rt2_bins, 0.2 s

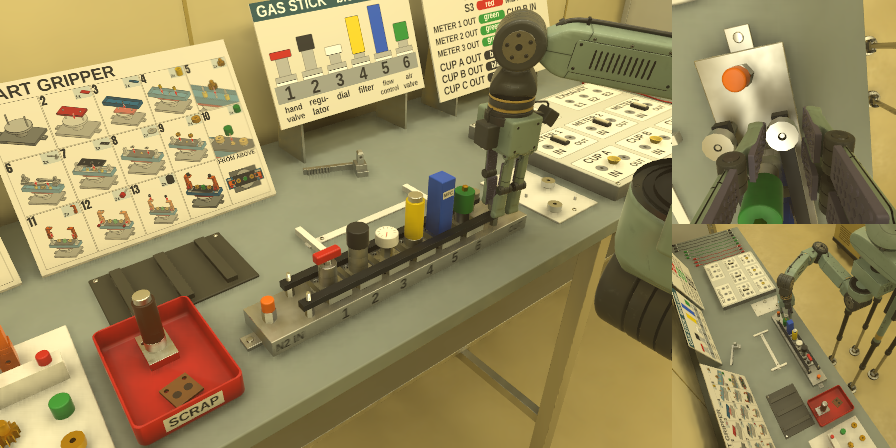R 564 -168 76, 0 0 -100, -98 22 0, 28. Base. Camera 96 460 526, 69 -47 -55, -58 -81 -4

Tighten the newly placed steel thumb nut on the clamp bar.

0 128 128 128 128 128 219 195 128 128 128
